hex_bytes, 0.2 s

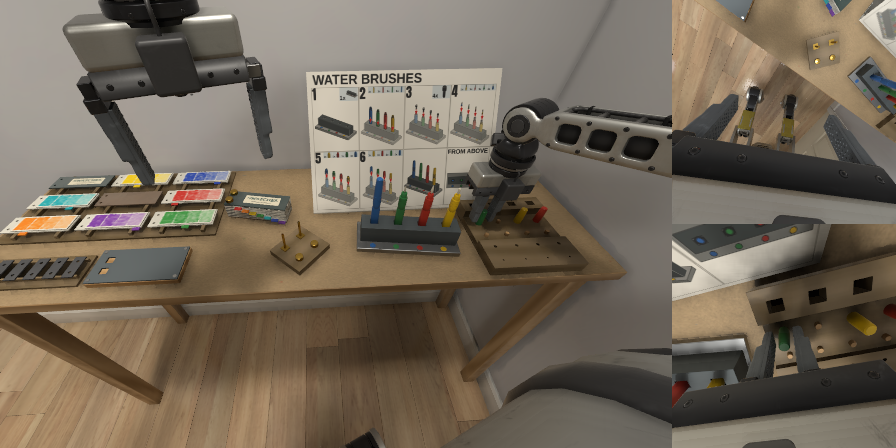R 315 407 435, 0 100 0, 100 0 6, 23. L -135 156 256, 0 100 0, 91 0 41, 110. Camera 448, 0 71 71, 100 0 0

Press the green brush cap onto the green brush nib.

7FD80281C800800800C94800800800800800800000
